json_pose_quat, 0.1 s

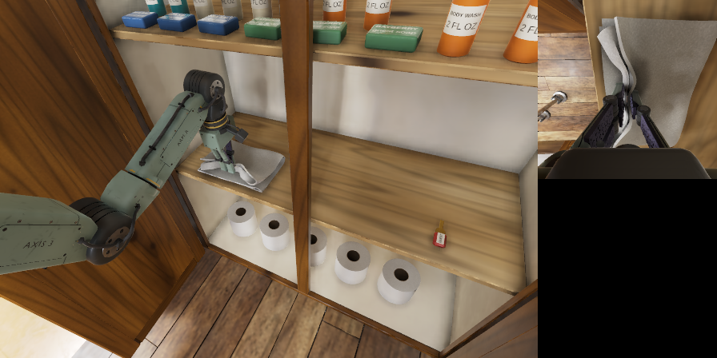R 663 -309 35, 3 -3 -100, 71 -71 4, 9. Camera 49 -303 563, 69 -13 -71, -28 -95 -10
{"arm": {"position": [0.663, -0.309, 0.035], "rotation": [0.020, 0.923, 0.383, 0.009], "gripper": 0.009}}

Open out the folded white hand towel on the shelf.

{"arm": {"position": [0.664, -0.310, 0.035], "rotation": [0.069, 0.921, 0.382, 0.031], "gripper": 0.005}}
